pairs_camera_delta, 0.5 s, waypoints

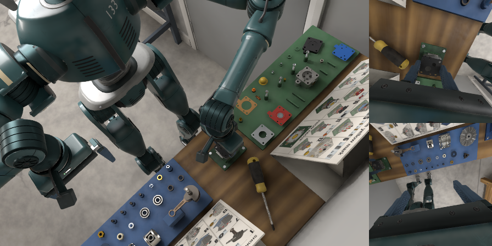R -207 115 655, 20 40 89, -72 68 -14, 110. L 114 67 864, 20 40 90, -66 -62 42, 49. Base. Camera 888, -20 -40 -89

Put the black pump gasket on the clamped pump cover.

L: position x=+3 y=+2 z=+12 grip=-10 | base forward=+0 left=+0 turn_left=+0.0
